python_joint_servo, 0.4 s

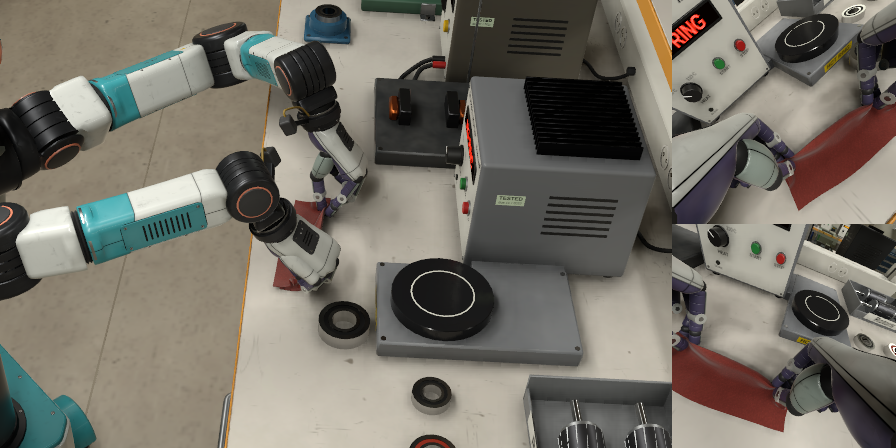R joints 125 -22 -89 44 -79 68 -139, 569 333 21, -30 12 -95, 82 54 -19, 0, tips 14 42 123, 24 52 120, 6 53 123, -8 28 65, -17 31 57. L joints -10 90 54 109 86 -97 53, 477 458 22, -15 -26 -96, -81 -52 27, 0, tips 17 -45 122, 23 -59 122, 6 -54 123, -8 -29 65, -17 -31 57. Torso joints 135. Camera 1336 -419 1075, -51 54 -67, 69 72 5
right.servo_j([2.179, -0.389, -1.558, 0.767, -1.375, 1.192, -2.419])
right.gripper.move(0.000)
right.move_thumb(0.014, 0.042, 0.123)
right.move_index(0.024, 0.052, 0.120)
right.move_middle(0.006, 0.053, 0.123)
right.move_ring(-0.008, 0.028, 0.065)
right.move_little(-0.017, 0.031, 0.057)
left.servo_j([-0.173, 1.574, 0.945, 1.901, 1.498, -1.692, 0.933])
left.gripper.move(0.000)
left.move_thumb(0.017, -0.045, 0.122)
left.move_index(0.023, -0.059, 0.122)
left.move_middle(0.006, -0.054, 0.123)
left.move_ring(-0.008, -0.029, 0.065)
left.move_little(-0.017, -0.031, 0.057)
torso.move(0.135)

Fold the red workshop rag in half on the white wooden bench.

right.gripper.move(0.020)
right.move_thumb(0.015, 0.030, 0.122)
right.move_index(0.024, 0.065, 0.123)
right.move_middle(0.006, 0.065, 0.123)
right.move_ring(-0.009, 0.031, 0.075)
right.move_little(-0.017, 0.032, 0.066)
left.gripper.move(0.021)
left.move_thumb(0.015, -0.030, 0.122)
left.move_index(0.024, -0.064, 0.123)
left.move_middle(0.006, -0.065, 0.123)
left.move_ring(-0.009, -0.031, 0.077)
left.move_little(-0.017, -0.031, 0.066)
